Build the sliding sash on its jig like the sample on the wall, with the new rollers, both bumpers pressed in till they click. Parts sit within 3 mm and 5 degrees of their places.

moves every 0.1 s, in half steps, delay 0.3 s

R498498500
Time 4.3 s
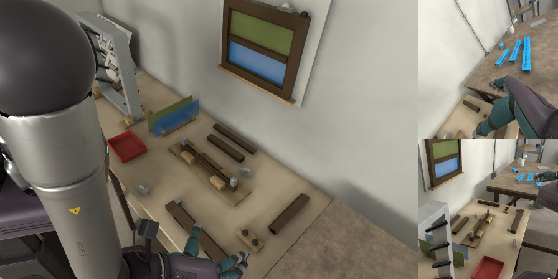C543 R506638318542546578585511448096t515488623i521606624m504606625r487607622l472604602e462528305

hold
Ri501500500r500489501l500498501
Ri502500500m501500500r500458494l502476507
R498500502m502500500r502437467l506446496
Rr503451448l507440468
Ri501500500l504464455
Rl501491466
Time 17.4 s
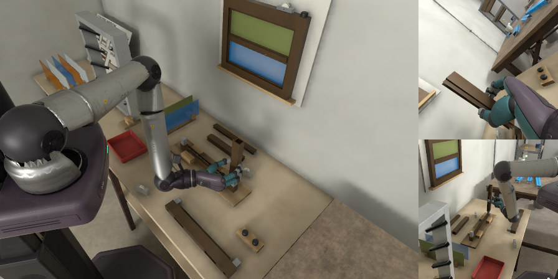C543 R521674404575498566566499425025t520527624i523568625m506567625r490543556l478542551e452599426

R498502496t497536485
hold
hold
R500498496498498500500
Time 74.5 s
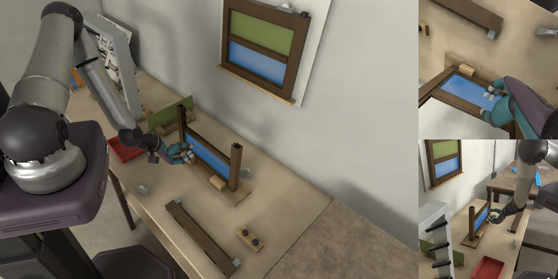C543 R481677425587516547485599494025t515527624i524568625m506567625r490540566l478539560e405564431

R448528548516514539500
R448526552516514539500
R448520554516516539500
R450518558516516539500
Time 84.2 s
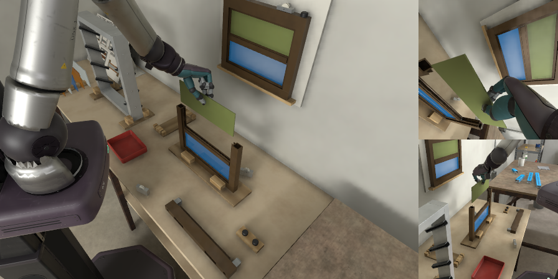C543 R497628434538585464572498570000t515539624i523553626m506553625r490542556l478542551e444513379

R502502492496498494500
R506508488494496490500
R504516490
R500518494
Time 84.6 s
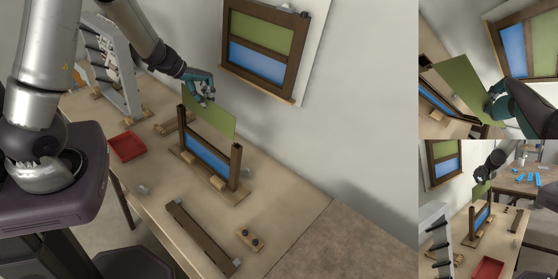C543 R497629433537585462573499569000t515539624i523553626m506553625r490542556l478542551e445513380

R494514500500500498500
R492508506
R488502510
R488500510
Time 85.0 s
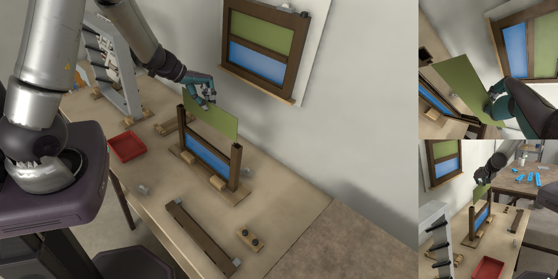C543 R498632432541582461571498570000t515539624i523553626m506553625r490542556l478542551e446515382

hold
hold
hold
hold
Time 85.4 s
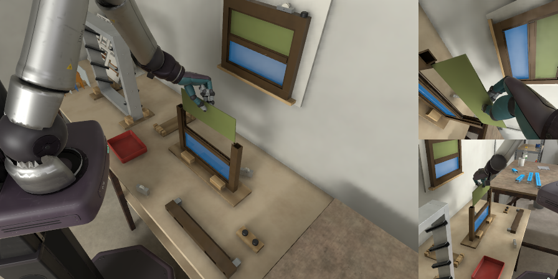C543 R497633433541582461571497570000t515539624i523553626m506553625r490542556l478542551e447516384

R496500500
R496500500502498502500
R498502500504498502500
R500504496504500502500t502517493i498492497r500501500
R500506494504500502500
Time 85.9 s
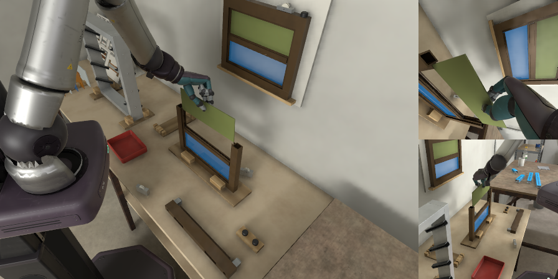C543 R496633434541582461571497570000t515539624i523553626m506553625r490542556l478542551e446516385

R500506494504500502500
R500508494504500502500
R502512494
R502520494502500502500
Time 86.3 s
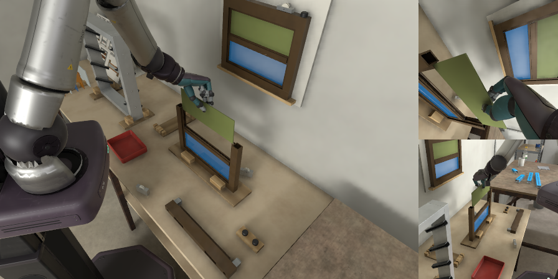C543 R497635434540584463571497570000t516539624i523553626m506553625r490543556l478542551e447516384

R502524494
R502518494
R500508496
hold
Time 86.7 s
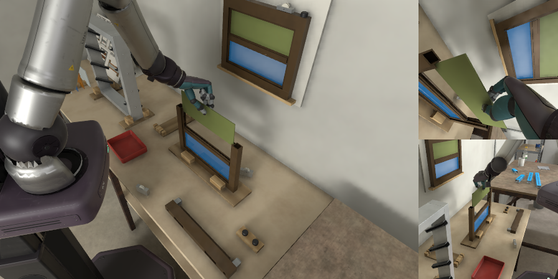C543 R497637433539585464571497570000t516539624i523553626m506553625r490543556l478542551e448517385

hold
hold
R498510496502500500500
R498524496
R500534494
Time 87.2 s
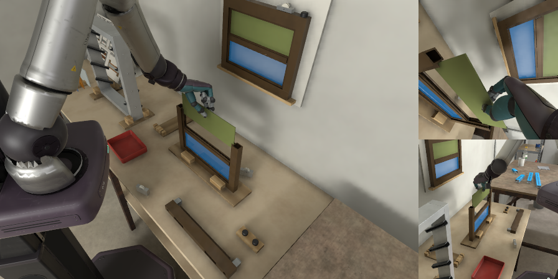C543 R497639433539585464571497570000t516539624i523553626m506553625r490543556l478542551e450518386

R500538496502500500500
R498548496
R498556498
R498554498
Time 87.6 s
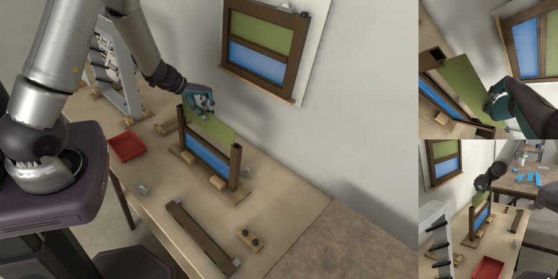C543 R497642432539585465571497570000t516539624i523553626m506553625r490543556l478542551e451520388

R498542498
R498528496
R498516496
R498508498
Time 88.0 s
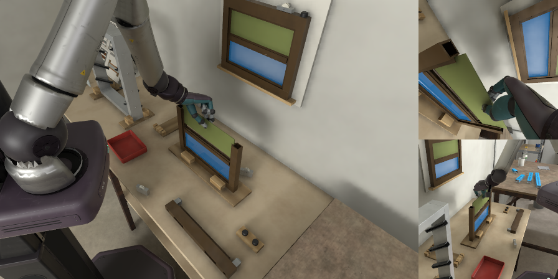C543 R498652432539585465571496570000t516539624i523553626m506553626r490543556l478542551e456526394

hold
hold
Rt501512496i499494498m499494498
Rt500504499i500498499m500498499
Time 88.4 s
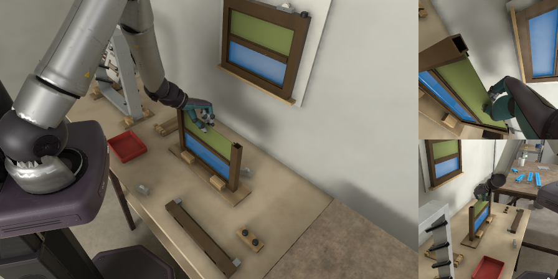C543 R498656432539585465571496570000t515539624i523553626m506553625r490543556l478542551e457530396

Rt500499500i500501500m500501500
Rt500497500i500503500m500503500
Rt500496500i500505500m500505500
Rt500486499i500515499m500514499r500498503l500498504
Rt500490500i500512500m500512500r500497504l500499503
Rt500494500m500507500r500498506l501498505
Ri500501500l501500503
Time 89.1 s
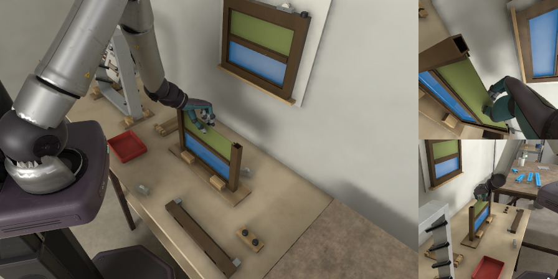C543 R497657432539585465571496570004t515536624i524555626m506555626r490543556l478542551e457530396

Rl500500503
Rr500500502l500500502
Rr500500502
Rr500500502l501500501
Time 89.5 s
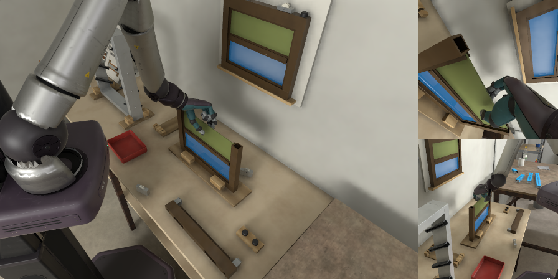C543 R497657432539585465571496570026t515526624i524568626m506567625r490540562l478540556e457530396

Rr500500502l501500501
hold
Rl500499501
hold
R498488498
R498476496
R498458496
R498444496t500494500i500506500m500506500
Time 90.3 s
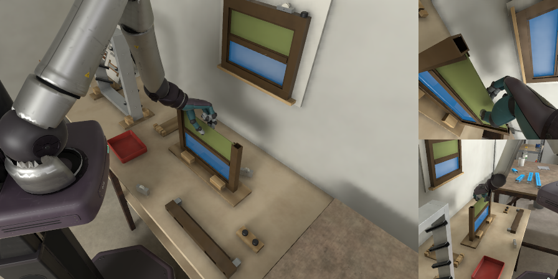C543 R497657432539585465571496570026t515526624i524567625m506567625r490540566l478539559e457530396

R496440494504500502500t500491500i500509500m500509500
R493446484506500504500
R488472449512502506500
R483500415516504509500t500499500
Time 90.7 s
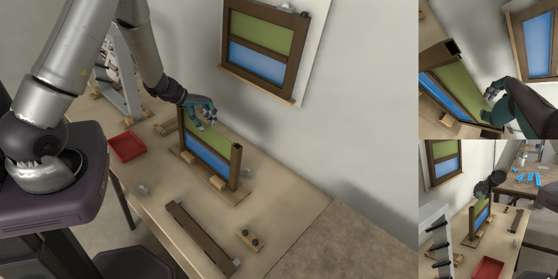C543 R497651432539585465571496570029t515525624i524569625m506569625r490540566l478539559e455525393

R482528391518506511500
R484544385520506511500
R486554387520506511500
R486560391520506511500e586538453
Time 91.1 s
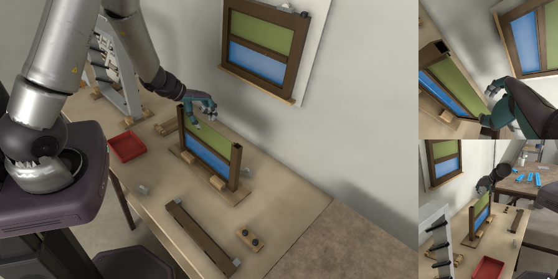C543 R496645425536589470572494569043t515517624i524576625m506576625r490540566l478539559e452519384

R488564393520506511500e598552446
R488566395520504511500e607566436
R490568398520500509500e609578422
R492570398520498509500
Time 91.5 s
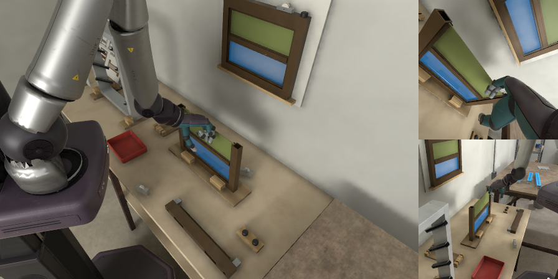C543 R494653409530593478574491566044t515517624i524576625m506576625r490540566l478539559e462521377

R492572400520494509500
R494574400520494511500
R494576402520492511500
R496578404520492511500
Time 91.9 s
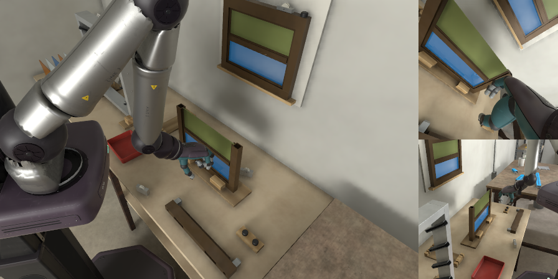C543 R492666389523597490576488564044t515517624i524576625m506576625r490540566l478539559e481534364

R496576408520492509500
R495572414516494509500
R497558432512496506500
R498542454
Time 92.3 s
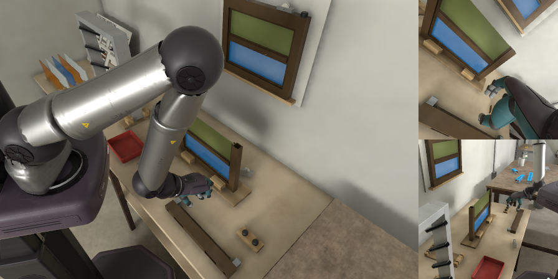C543 R491680372517599502575486565044t515517624i524576625m506576625r490540566l478539559e494551343

R499522476
hold
hold
hold
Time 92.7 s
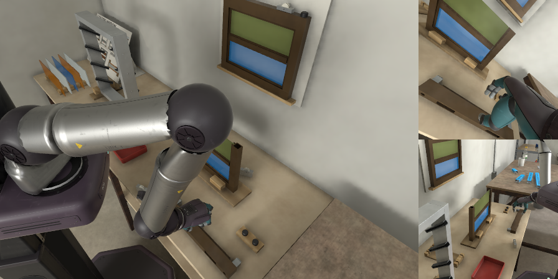C543 R491691359513599511573483566044t515517624i524576625m506576625r490540566l478539559e496563327

hold
hold
hold
R498500502
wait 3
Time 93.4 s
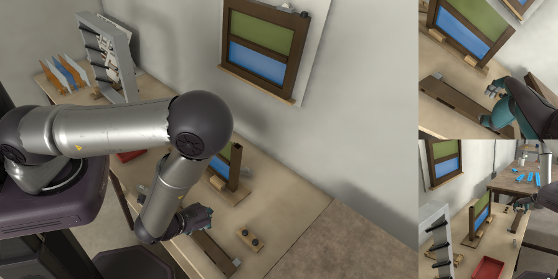C543 R491692358513599511573483566044t515517624i524576625m506576625r490540566l478539559e496564326

R498520500
R500542500502498500500
R500558500
R500558500
R498548500
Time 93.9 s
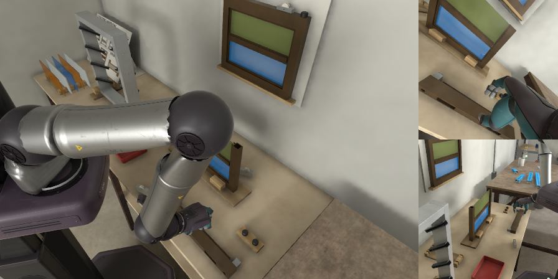C543 R491693359513599511573483566044t515517624i524576625m506576625r490540566l478539559e496565326

R498536500
R498522500
R498512500
hold
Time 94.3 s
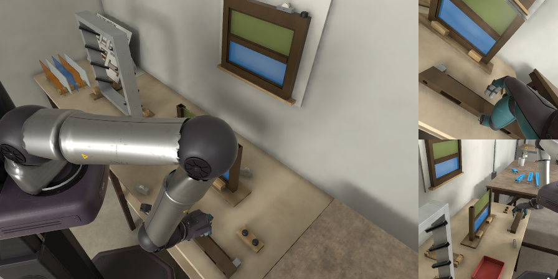C543 R491703359512599512573483566044t515517624i524576625m506576625r490540566l478539559e498575325

hold
hold
Rt500505500i500495500m500495500
hold
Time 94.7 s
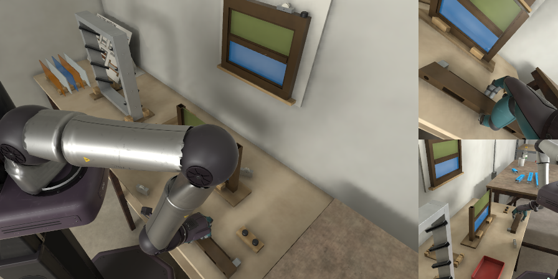C543 R491706359512599512573483566044t515517624i524576625m506576625r490540566l478539559e499579325

Rt500505500i500495500m500498500
Ri500498499m500497499
Rt501508498i500497499m500495498r500500498l501501499
Rt501510498i500496499m500494498r500500497l501501498
Rt501510498i499496500m500494499r500500497l501500497
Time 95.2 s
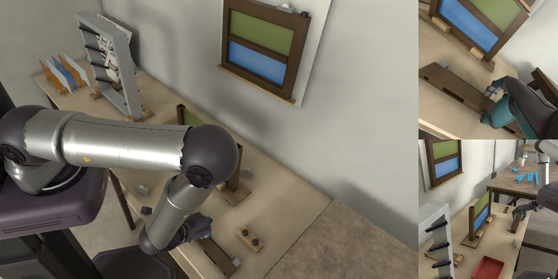C543 R491706359512599512573483566037t515520625i524572626m506574626r490540566l478539559e499579325

Rt501511498i499495499m500493498r500500497l500500498
Rt501512498i499494499m500492498r500501498l500500498
Rt501513498m500491498r500501498l500501498
Rt501514497i499493499r500501498
Rt501516496i499492498m500490497l500501498
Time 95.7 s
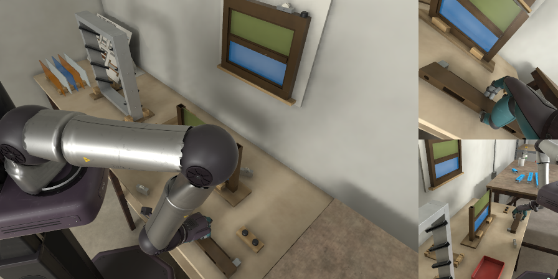C543 R491706359513598512573483566034t515522624i523571625m506573625r490540562l479539556e499579325

Rt501517496i499491498m500489497r500501498
Rt501518496i499490498m500488497
Rt501519495
R498498498t502520495i499489498m499487496r500500499l500500499
R498492500t502521494i499489497
R498480500t502522494i499488497m499486495r500501499
R500468500t502524494
R500458500t503525493i499488497m500485495r500501499l500501499
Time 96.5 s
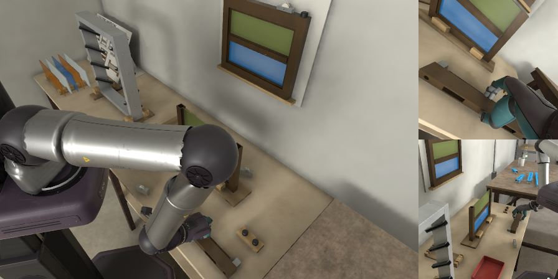C543 R491706359513598512573483566034t515523624i524570626m506573626r490542559l478541553e499579325

R498454498
R498464500t503527492i499487496m500484494r500500499
hold
hold
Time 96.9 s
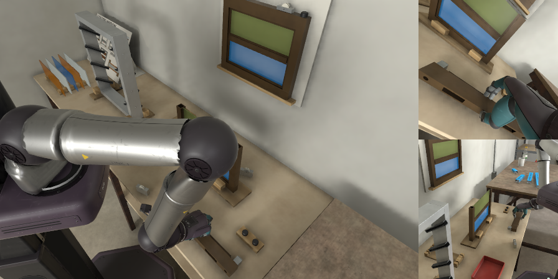C543 R491701359512599512573483566033t514523624i523570626m506573626r490543558l478541552e498574326

hold
R504478498496494498500
R510454496494486494500
R520428497490476488500t505527492r499501499l501500499
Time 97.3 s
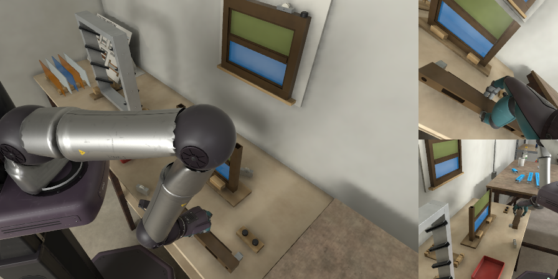C543 R491697359512599512573483566033t514523624i524570625m507573626r490543557l478542552e497569326

R524414501489468482500
R526414505485462479500
R524420507483462477500
R522430511483462477500
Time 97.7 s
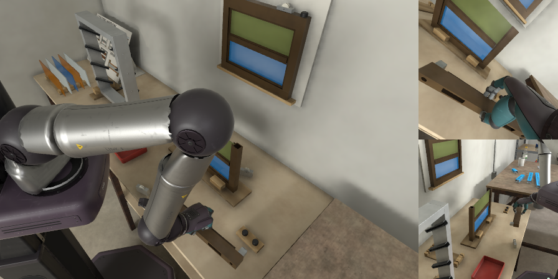C543 R493691358515598510567483572033t514523624i524570625m507573626r490543557l478542551e496561328

R517436515485464475500
R515440519483464475500
R513444521483464475500
R513446525481464475500
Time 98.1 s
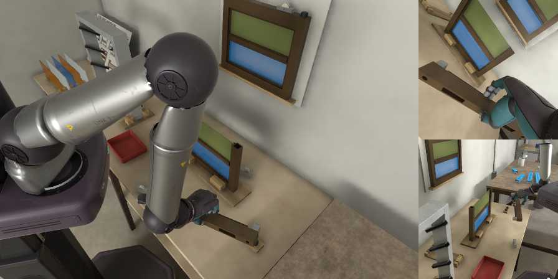C543 R498677359526596505547483587033t515523624i524570625m507573626r490543556l478542551e490545335

R511450524481466475500
R509452528481466475500
R507454528481468475500
R507454530481468473500
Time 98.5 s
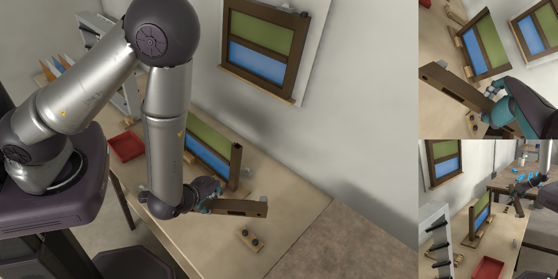C543 R501667363540592502524487596033t515523624i524570625m507573626r490543556l478542551e483534341

R505456532479468473500
R503458534479468473500
R503460534477468475500
R501460536477468475500
